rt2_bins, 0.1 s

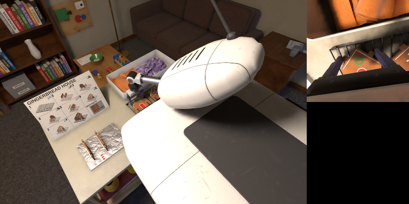R 763 -101 836, -1 0 -100, 10 -100 0, 97. Base. Camera -4 247 1816, 53 -34 -77, -58 -81 -4

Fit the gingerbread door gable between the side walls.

0 126 128 135 127 138 128 32 128 128 128
